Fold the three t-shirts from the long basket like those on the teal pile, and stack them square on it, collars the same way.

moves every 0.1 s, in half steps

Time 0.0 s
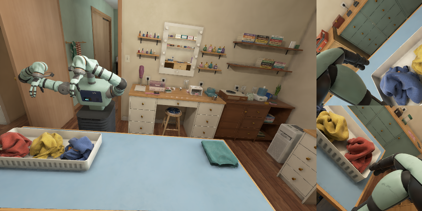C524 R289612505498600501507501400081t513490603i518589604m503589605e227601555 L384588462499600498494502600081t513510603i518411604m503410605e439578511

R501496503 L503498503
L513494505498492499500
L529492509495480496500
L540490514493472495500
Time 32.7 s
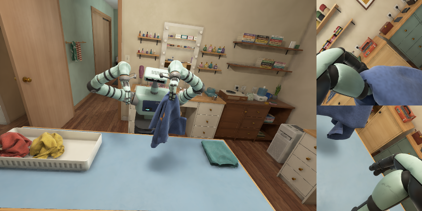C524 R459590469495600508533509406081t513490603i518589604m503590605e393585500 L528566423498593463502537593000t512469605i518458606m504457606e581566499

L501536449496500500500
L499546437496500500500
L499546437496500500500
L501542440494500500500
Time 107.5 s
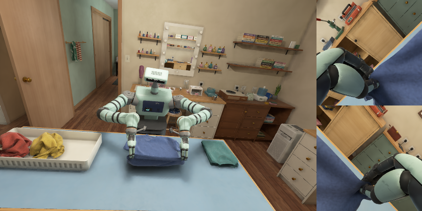C524 R480647402500598479507479403000t513538602i519548605m507548605e418625475 L554647403500597477494523597000t515462603i518450605m504453604e602611489

R502544453496500499500 L502544453494500500500
R502544453496500499500 L503546454
R502544453494500500500 L503544454
R503544454 L503544454496500500500
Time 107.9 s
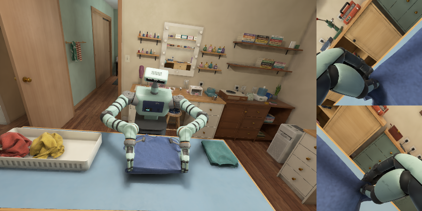C524 R480659390500597477507477403000t513538602i519548605m507548605e424630473 L555659392501597475494525597000t515462603i518450605m504453604e595619485

R505542455496500499500 L505542457494500500500
R504534463494500500500 L503534465492500499500
R504524474490500498500 L500524472492500499500
R502520479490500498500 L500520478491500501500
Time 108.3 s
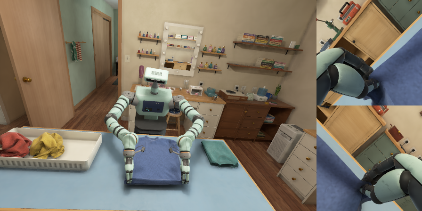C524 R481668381500596473507473404000t513538602i519548605m507548605e431634472 L556667383501596471494529596000t515462603i518450605m504453604e589624482

R500520478490500498500 L500522478491500501500
R502522479492500499500 L500524478492498499500
R501520481491500501500 L501520481492498499500
R502510490 L502510490494500500500
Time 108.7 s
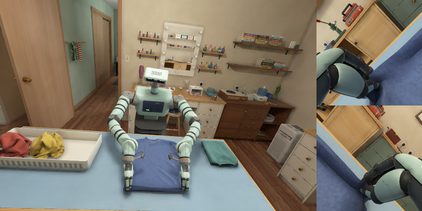C524 R481673375501595467507467406000t513538602i519548605m507548605e436636472 L556673377501594466494534594000t515462603i518450605m504453604e583629481

R500500500
hold
hold
hold
